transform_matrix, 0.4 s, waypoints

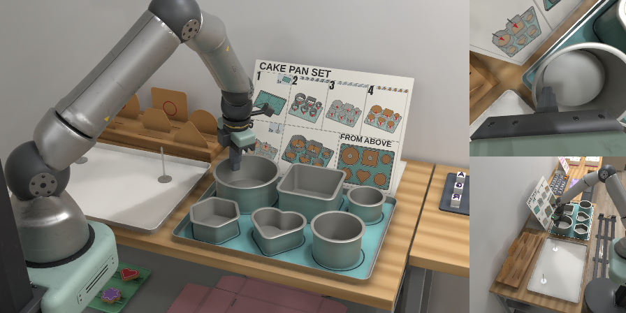R 545 -187 906, 8 9 -99, -62 -78 -12, 0. Base. Camera -776 -733 1736, 81 33 -49, 36 -93 -3
matrix: 0.782 -0.618 0.078 0.545 -0.623 -0.777 0.091 -0.187 0.005 -0.120 -0.993 0.906; gripper: 0.000
base: 0.000 0.000 0.000

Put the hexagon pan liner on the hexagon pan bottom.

matrix: 0.782 -0.618 0.078 0.545 -0.623 -0.777 0.092 -0.182 0.004 -0.121 -0.993 0.953
base: 0.000 -0.001 0.000
